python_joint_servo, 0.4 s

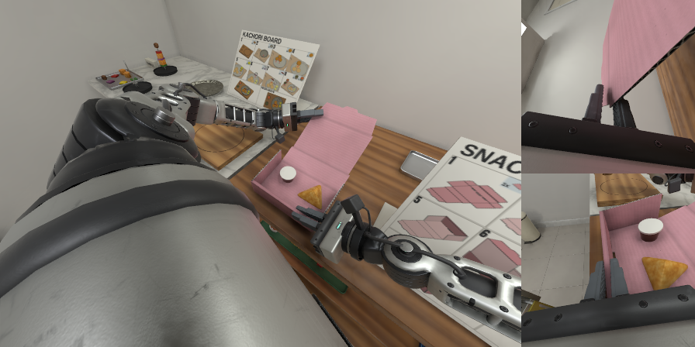R joints 84 9 -120 106 -25 -1 -91, 277 181 899, -17 87 -46, 95 27 16, 9. L joints 42 68 -70 67 33 58 105, 543 395 974, 76 -63 19, 43 26 -86, 16. Torso joints 417. Base. Head 56 49. Camera 83 64 1287, 37 54 -76, 83 -56 0
right.servo_j([1.470, 0.161, -2.086, 1.843, -0.428, -0.010, -1.582])
right.gripper.move(0.009)
left.servo_j([0.731, 1.195, -1.227, 1.168, 0.567, 1.012, 1.839])
left.gripper.move(0.016)
torso.move(0.417)
base.move(0.000, 0.000, 0.000)
head.move(0.977, 0.858)

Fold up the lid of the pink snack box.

right.servo_j([1.462, 0.152, -2.064, 1.765, -0.371, 0.123, -1.519])
right.gripper.move(0.007)
left.servo_j([0.738, 1.136, -1.149, 1.039, 0.486, 1.363, 1.633])
left.gripper.move(0.012)
base.move(0.000, 0.000, 0.001)
